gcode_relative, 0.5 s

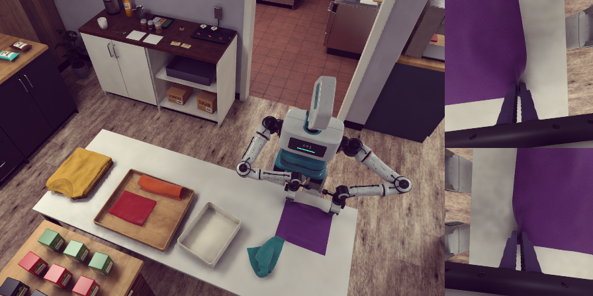R 287 -7 13, 0 0 -100, 100 0 0, 8. L 287 249 13, 1 0 -100, -100 0 -1, 8. Base. Camera 1346 -31 1721, -59 -24 -77, -37 93 -1

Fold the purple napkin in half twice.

T1 G91 G1 X6.1 Y0.0 Z0.5 A0.1 B-0.2 C0.0 S5.1
T2 G91 G1 X6.7 Y0.6 Z0.1 A-0.2 B0.0 C0.0 S3.1
